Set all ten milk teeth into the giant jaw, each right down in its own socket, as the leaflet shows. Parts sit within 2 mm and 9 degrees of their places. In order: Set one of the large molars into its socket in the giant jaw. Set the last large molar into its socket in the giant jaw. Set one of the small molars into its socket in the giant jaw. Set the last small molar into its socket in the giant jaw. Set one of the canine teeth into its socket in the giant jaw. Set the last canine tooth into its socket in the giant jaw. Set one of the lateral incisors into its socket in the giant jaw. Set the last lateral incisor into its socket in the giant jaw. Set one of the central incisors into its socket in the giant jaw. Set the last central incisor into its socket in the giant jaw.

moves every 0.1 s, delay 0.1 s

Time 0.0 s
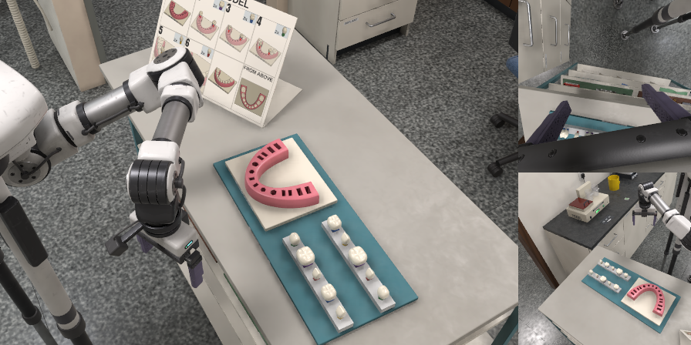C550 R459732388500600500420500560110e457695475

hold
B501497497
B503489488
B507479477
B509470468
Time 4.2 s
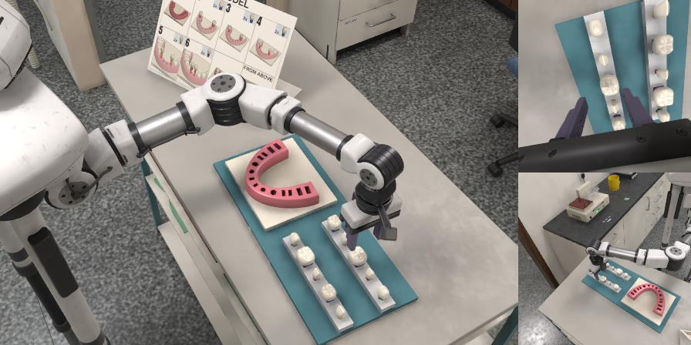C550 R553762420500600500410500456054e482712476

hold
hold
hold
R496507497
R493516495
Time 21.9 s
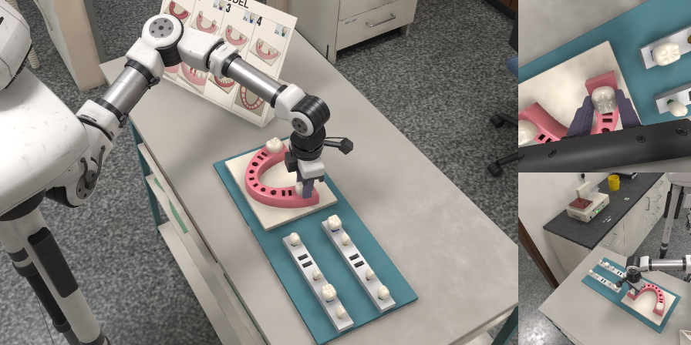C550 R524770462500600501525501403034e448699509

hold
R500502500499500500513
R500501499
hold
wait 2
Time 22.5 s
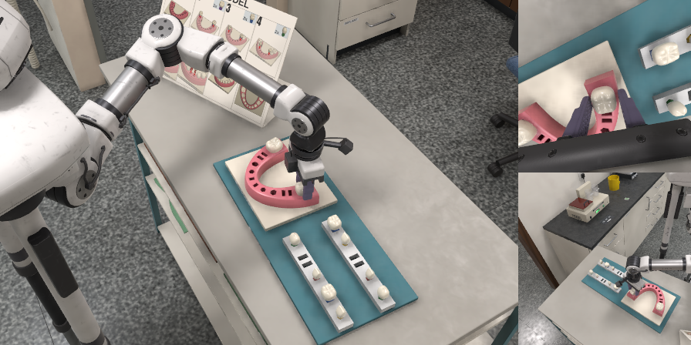C550 R524770461500600500525500403046e448699509

R500499501
hold
hold
hold
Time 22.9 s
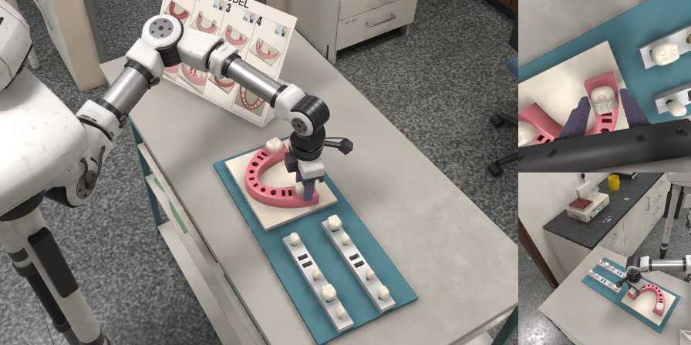C550 R524770462500600500525500403047e448699509

R500491500
R501483499
R503479496500504500500
R506483493500509500500
R507489491500515500500
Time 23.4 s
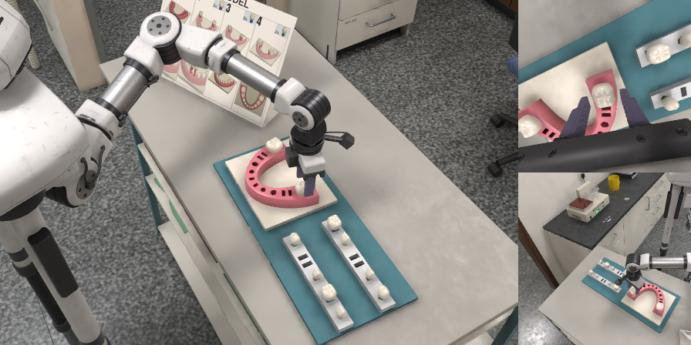C550 R524765461500600500524500403047e447697509

R507495491500518500500
R507498491500519500500
R507499491500519500500
R507499491500519500500
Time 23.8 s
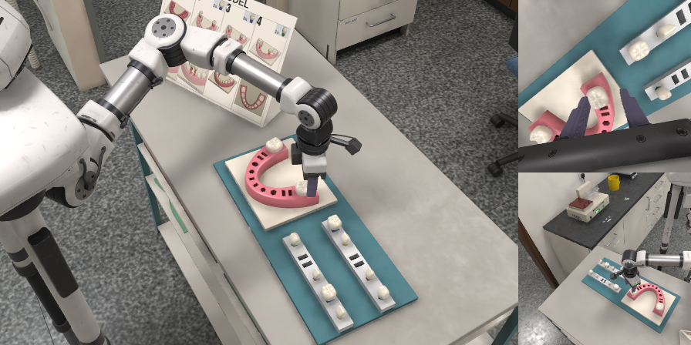C550 R527762458500600500501500400047e451697507

R507500491500520500500
R507500491500520500500
R507501491500519500500
R507501491500519500500
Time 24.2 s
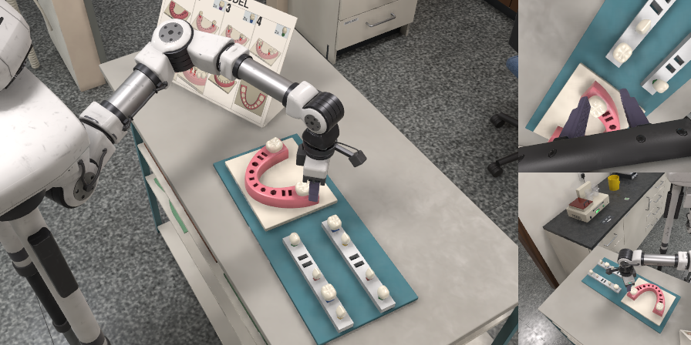C550 R530762454500600500474500403047e455699505

R506502491500519500500
R506502491500519500500
R507502491500519500500
R507502491500520500500
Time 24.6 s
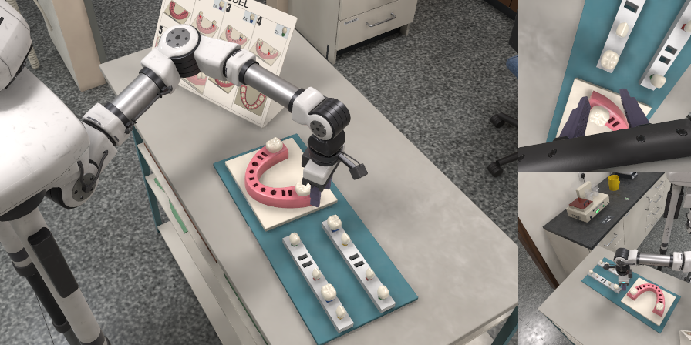C550 R532762451500600500450500413047e458701502

R506502491500520500500
R506503492500519500500
R507503492500519499500
R507503492500519499500
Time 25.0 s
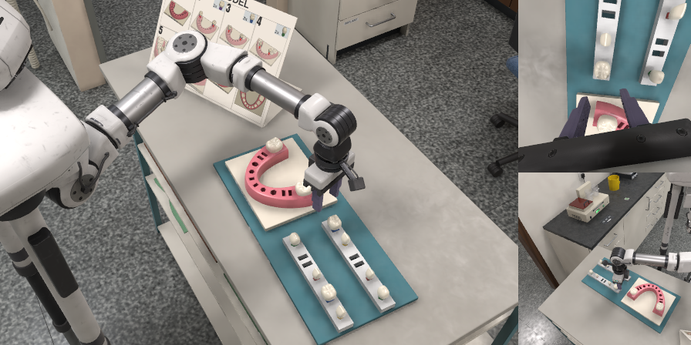C550 R535763447500600500428500430047e462704500

R507503491500519500500
R508504489500516500500
R509505489500513500500
R507505491500508500500
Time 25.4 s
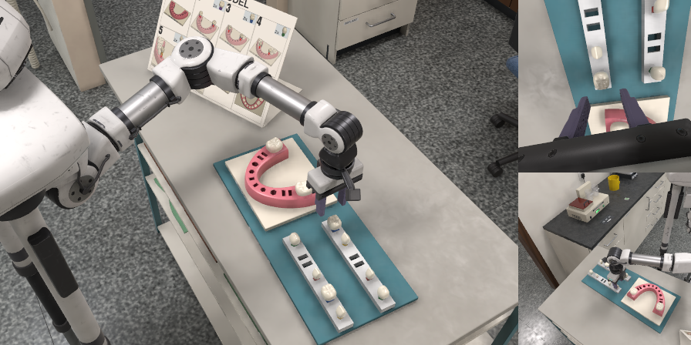C550 R538764444500600500413500451047e465706497

R504503495
hold
hold
hold
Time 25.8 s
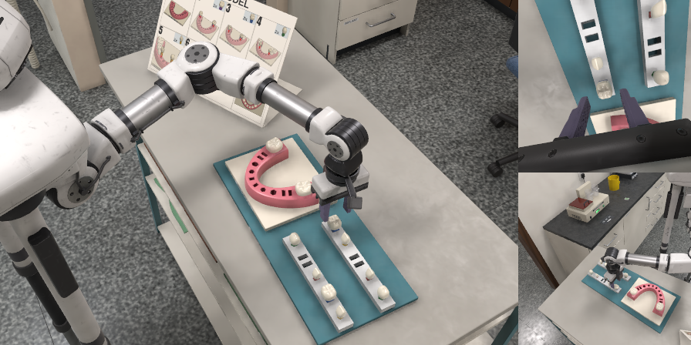C550 R540766441500600500410500457047e468707495

R500507500
R500514500
R500519500
R501517500
R500515501
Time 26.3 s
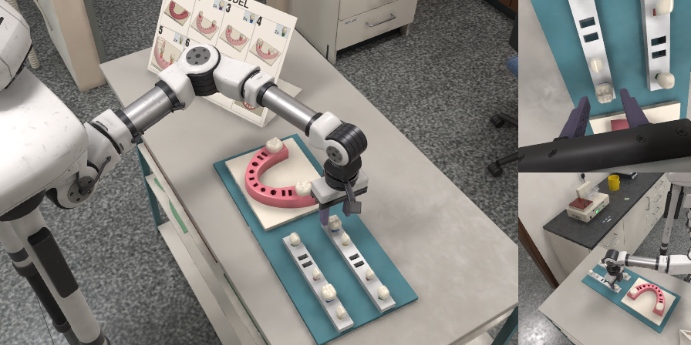C550 R540770441500600500410500457047e468709496

R500512501
R500507500
hold
hold
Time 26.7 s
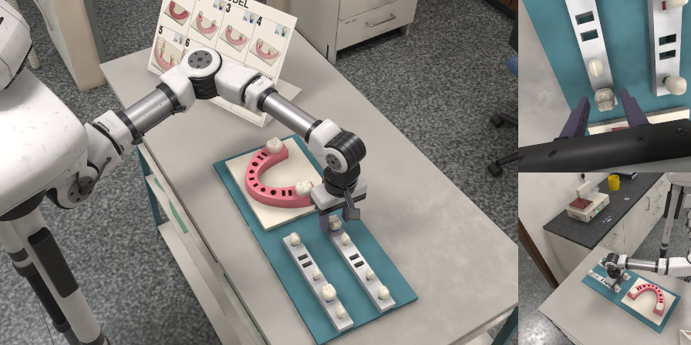C550 R540775441500600500410500457047e468711496

R500500500500500500478
hold
hold
hold
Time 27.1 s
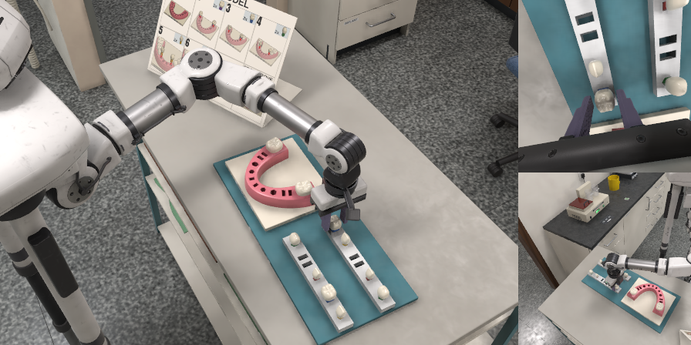C550 R540775441500600500410500457029e468711496

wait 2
R500492500500500500497
R500484500
R500473500
R500468500500501500500
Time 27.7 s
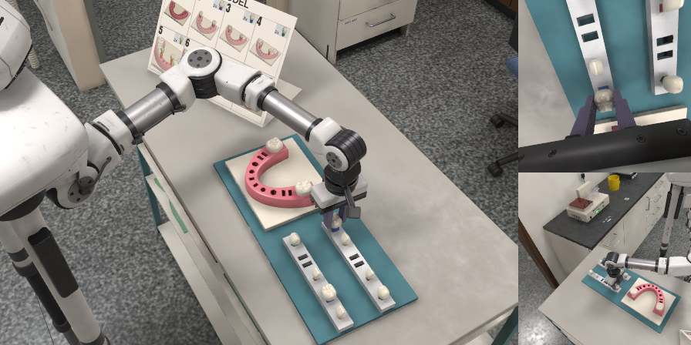C550 R540772441500600500410500457027e468710496

R498464503500507500500
R494465507500513500500
R487474516500517500500
R481484523500519500500
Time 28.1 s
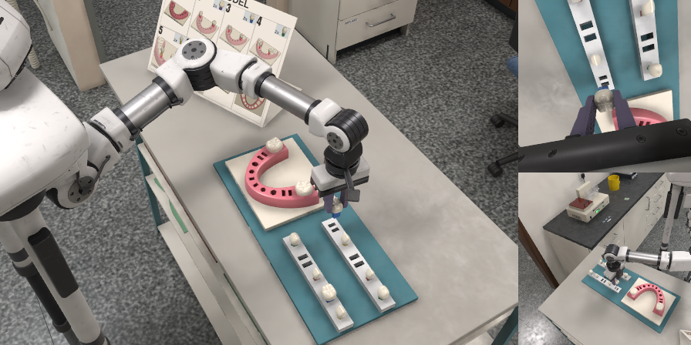C550 R539759442500600500406500465027e466704496

R477494528500520500500
R476498529500521500500
R476501529500521501500e474508523
R476501529500521501500e474510522
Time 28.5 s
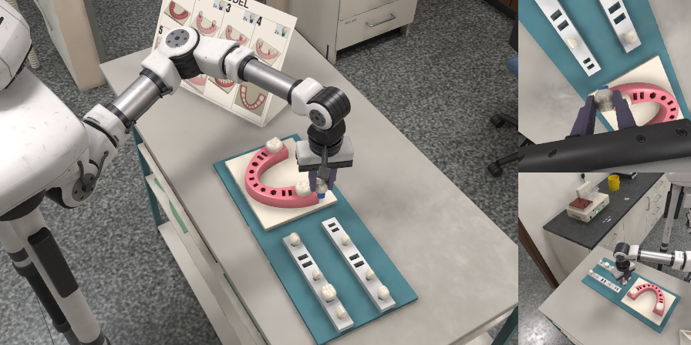C550 R530755452501600500400501491027e457703504

R477501529500520500500e474509520
R477501529500520500500e471505519
R476500529500520500500e470505518
R475500530501521501500
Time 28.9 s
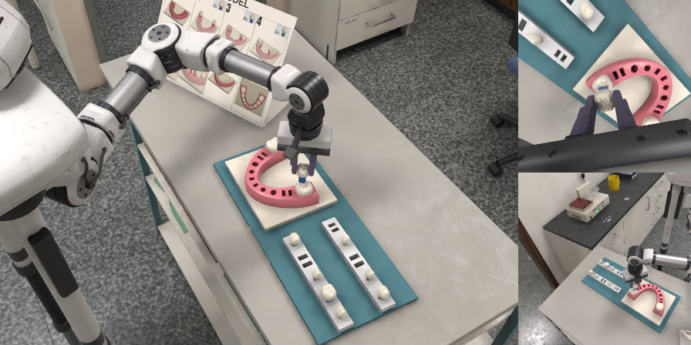C550 R521755464501600500402501520027e445706513

R475500530501521501500
R476501529500520500500
R476500529500520500500
R476500530500519500500
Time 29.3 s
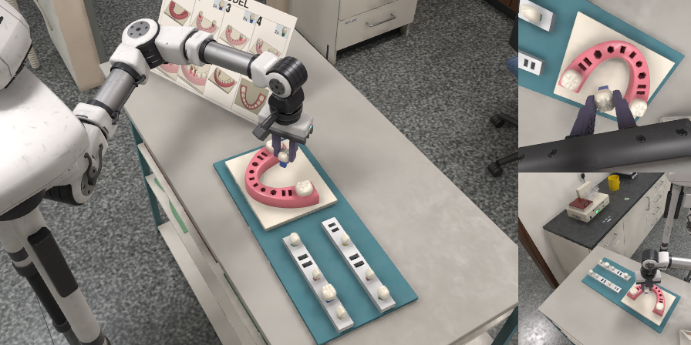C550 R511755476501600500412501547027e433709519

R476503530500515501500
R477508527500510501500
R484515519
R492519509
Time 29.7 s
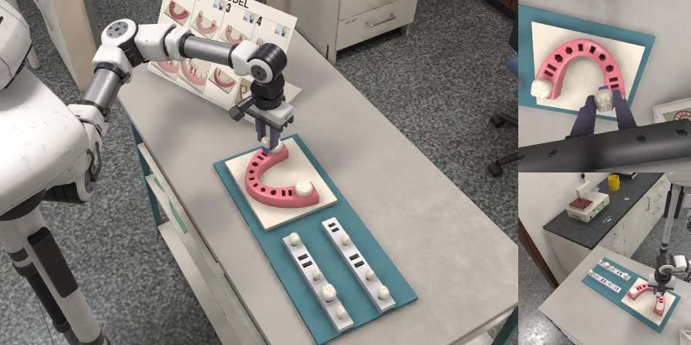C550 R502756487501600500424501565027e420712523

R498516503
R500508501500500500500
hold
hold
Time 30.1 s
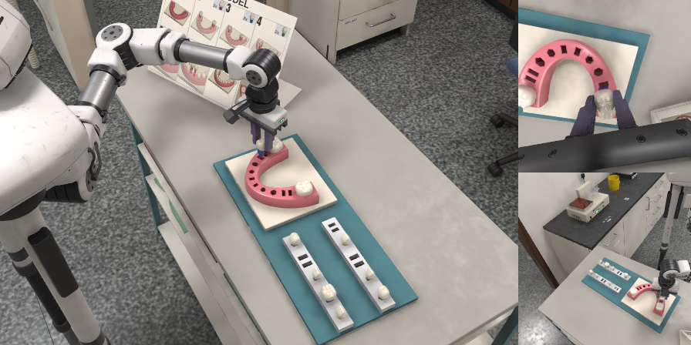C550 R500762490500600500424500566027e417715524

R500500500
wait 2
R500501500
R499503500
R499505499
R500506499
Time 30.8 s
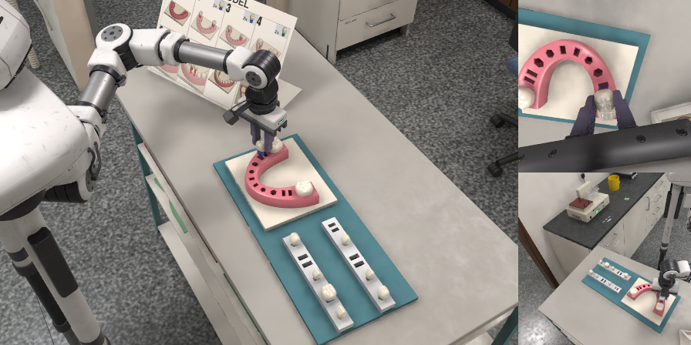C550 R499763490500600500424500566027e417715525

R500506499
R500506500
R500506500
R500506500
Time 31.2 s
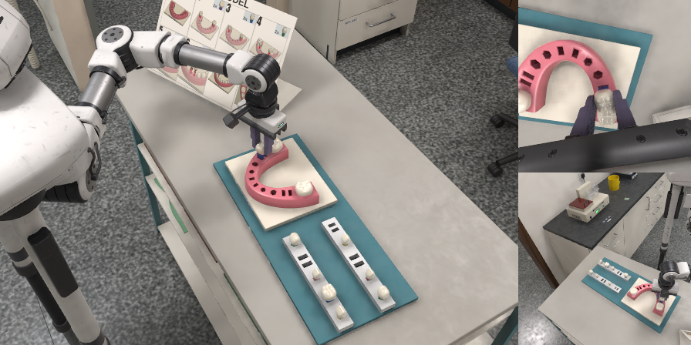C550 R499765490500600500424500566027e417717525

R500506500
R500506500
R500506500
R500506500
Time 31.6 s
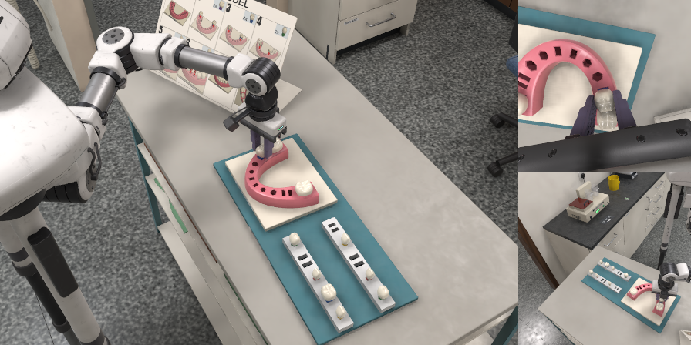C550 R500768490500600500424500566027e417718525

R500506501
R500506500
R500505500
hold
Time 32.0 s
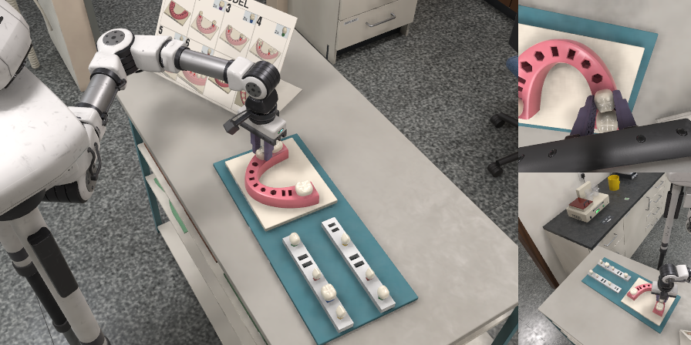C550 R499770490500600500424500566027e417719525

hold
R500502500500500500520
R500501500
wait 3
R500500500
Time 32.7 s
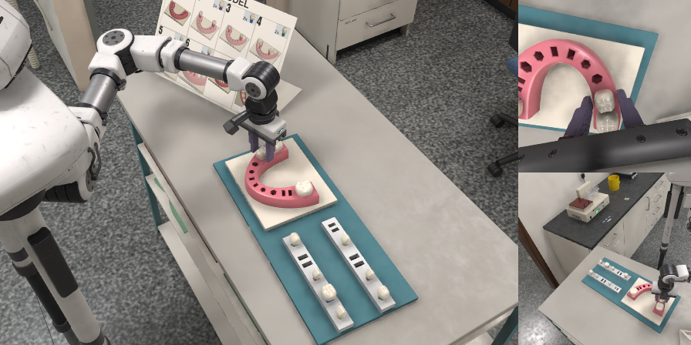C550 R499770490501600500424501565045e416719525

hold
hold
R500490500
R501481498
R504477489500499500500
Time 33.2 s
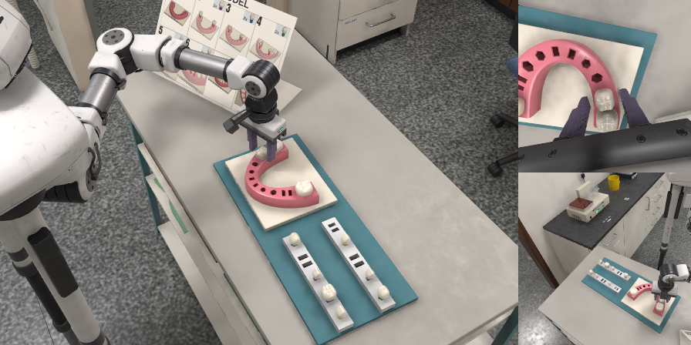C550 R500768490501600500424501565047e416719525

R508481479500497500500
R513489465500491500500
R517496455500485500500
R518500449500481500500
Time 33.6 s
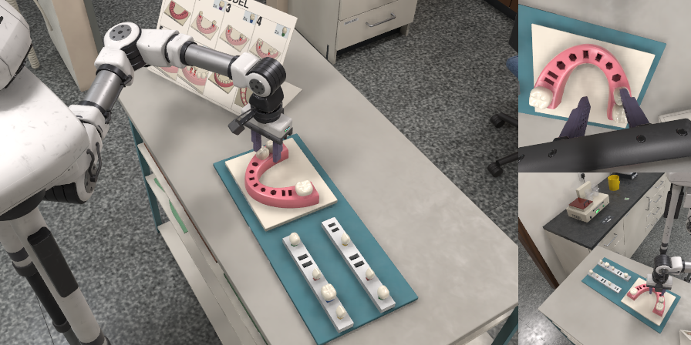C550 R503762480501600500419501559047e422714523

R519500449500479500500
R519500449500479500500
R519501449500479500500
R519501449499479500500
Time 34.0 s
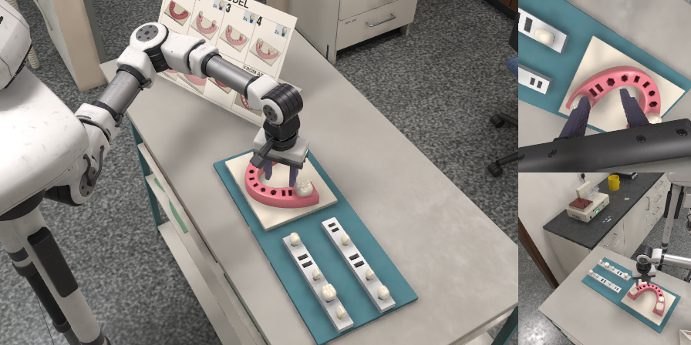C550 R511762459500600501406500534047e439710517

R519500450499479500500e540498475
R518501450500479500500e538496473
R517502450500479500500e537495470
R518502450500479499500e535494468
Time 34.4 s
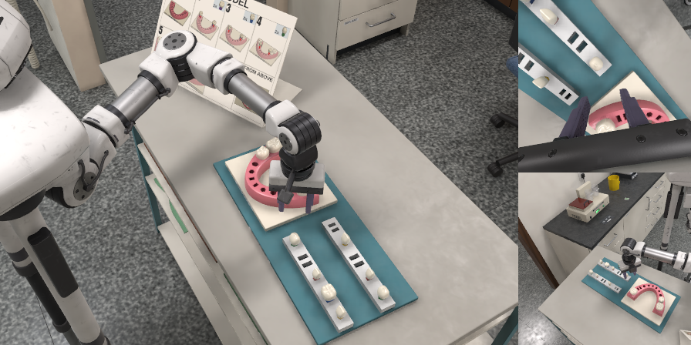C550 R518762439500600501400500506047e455708507

R518502450500479499500
R519504450500479499500
R519505449499480500500
R519506450499481500500
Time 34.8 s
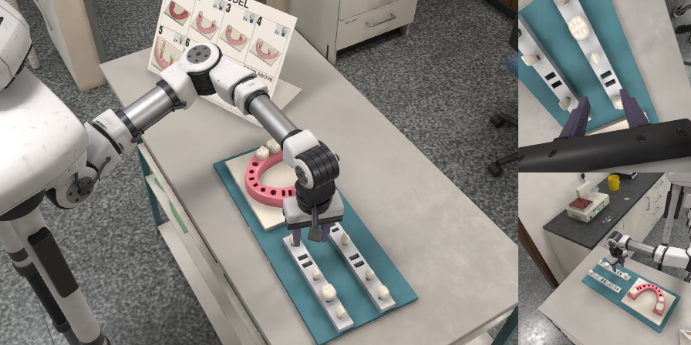C550 R526763419500600501403500477047e469705493

R518505451500483500500
R515505458500488499500
R511503468500494499500
R507502482
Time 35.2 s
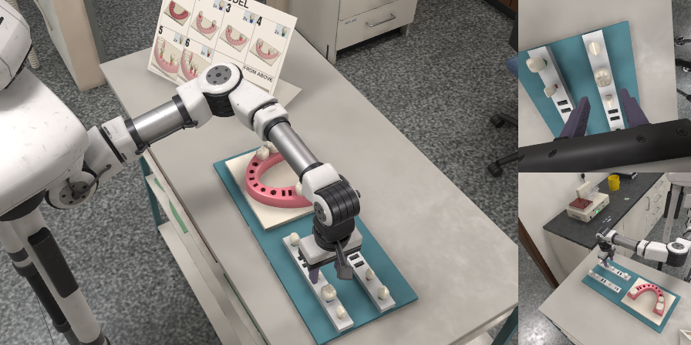C550 R532765401500600501410500457047e480706476

R503501492
R501501498
hold
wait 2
R500506500
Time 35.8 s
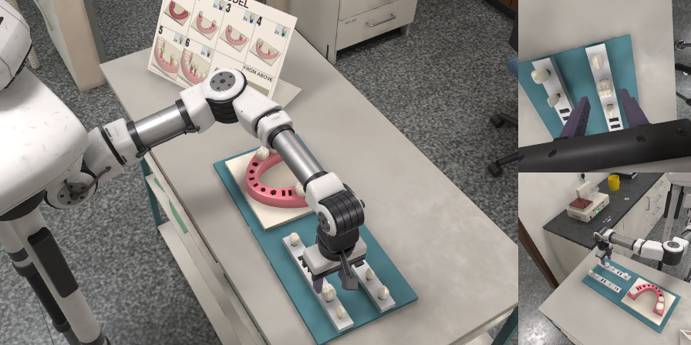C550 R533766398500600501410500457047e483706472

R500513499
R500518499
R500518499
R500515500
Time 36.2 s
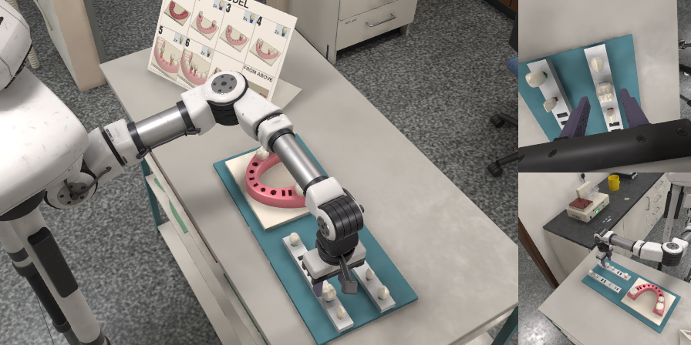C550 R533770397500600501410500457047e483708472

R500512500
hold
hold
hold
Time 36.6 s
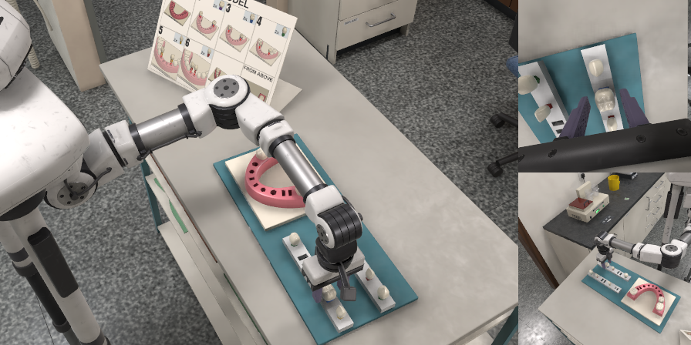C550 R533775397500600501410500457047e484710472

R500500500500500500478
hold
hold
hold
hold
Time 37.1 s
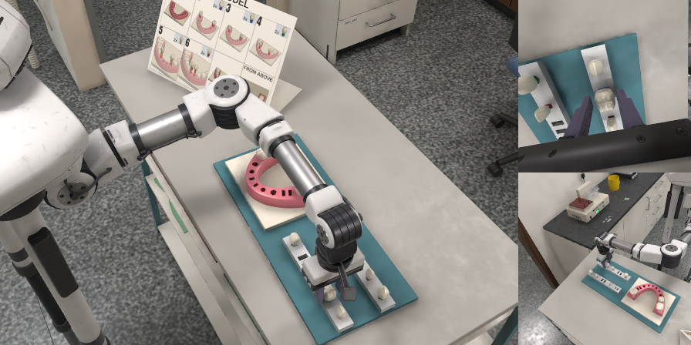C550 R534775397500600501410500457031e484710472

hold
hold
R499500500500500500497
hold
hold
R500500500
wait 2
R500493500
R500484500
